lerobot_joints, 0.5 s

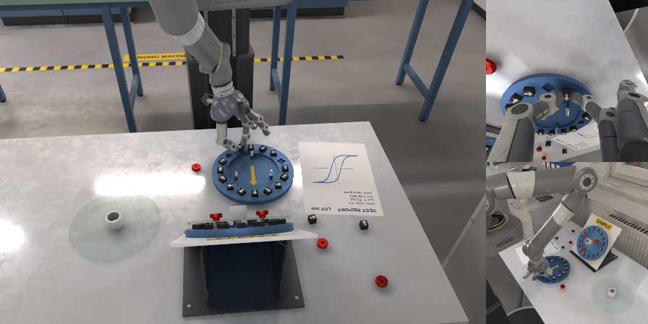R joints 27 82 2 142 -1 -58 -126, 247 0 783, 19 20 -96, -59 81 5, 12, tips 0 -19 175, 30 102 174, 0 16 177, -30 94 176. Torso joints 958. Base. Camera 1176 -184 1600, -71 15 -69, 20 98 1
{"j1.pos": 27.1, "j2.pos": 81.7, "j3.pos": 2.4, "j4.pos": 142.1, "j5.pos": -1.3, "j6.pos": -58.0, "j7.pos": -125.6, "grip.pos": 8, "thumb_x.pos": 0.0, "thumb_y.pos": -19.0, "thumb_z.pos": 175.2, "index_x.pos": 30.3, "index_y.pos": 102.3, "index_z.pos": 173.8, "middle_x.pos": 0.0, "middle_y.pos": 16.0, "middle_z.pos": 177.2, "ring_x.pos": -30.3, "ring_y.pos": 94.3, "ring_z.pos": 176.1, "t1.pos": 957.9, "forward.pos": 0.0, "left.pos": 0.0, "turn_left.pos": 0.0}

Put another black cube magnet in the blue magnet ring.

{"j1.pos": 25.6, "j2.pos": 82.2, "j3.pos": 2.6, "j4.pos": 142.4, "j5.pos": 2.2, "j6.pos": -59.9, "j7.pos": -126.0, "grip.pos": 0, "thumb_x.pos": 0.0, "thumb_y.pos": -7.5, "thumb_z.pos": 170.6, "index_x.pos": 30.3, "index_y.pos": 107.7, "index_z.pos": 170.2, "middle_x.pos": 0.0, "middle_y.pos": -1.0, "middle_z.pos": 171.1, "ring_x.pos": -30.3, "ring_y.pos": 94.0, "ring_z.pos": 176.2, "t1.pos": 957.9, "forward.pos": 0.1, "left.pos": 0.0, "turn_left.pos": 0.0}
